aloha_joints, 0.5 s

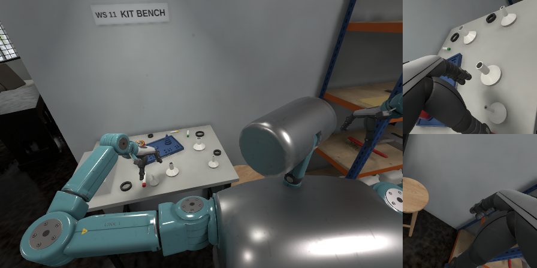R joints 134 89 -62 125 -81 103 -143, 415 -386 223, 0 0 -100, 100 0 0, 96, tips 15 -12 123, 21 106 124, 4 106 125. L joints 95 101 -59 117 108 -66 -13, 464 419 93, 0 0 -100, -87 50 0, 96, tips 15 11 123, 23 -103 125, 6 -105 126. Torso joints 105. Base. Camera -119 222 616, 84 -3 -53, -7 -100 -4
[1.653, 1.758, -1.037, 2.041, 1.878, -1.155, -0.222, 1.00, 0.015, 0.011, 0.123, 0.023, -0.103, 0.125, 0.006, -0.105, 0.126, 2.343, 1.550, -1.079, 2.182, -1.416, 1.796, -2.493, 1.00, 0.015, -0.012, 0.123, 0.021, 0.106, 0.124, 0.004, 0.106, 0.125, 0.105, 0.000, 0.000, 0.000]

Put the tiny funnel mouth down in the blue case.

[1.639, 1.767, -1.059, 2.050, 1.870, -1.120, -0.230, 0.81, 0.015, -0.001, 0.125, 0.024, -0.092, 0.125, 0.006, -0.094, 0.125, 2.343, 1.550, -1.079, 2.182, -1.416, 1.796, -2.493, 1.00, 0.015, -0.012, 0.123, 0.021, 0.106, 0.124, 0.004, 0.106, 0.125, 0.105, 0.000, 0.000, 0.000]
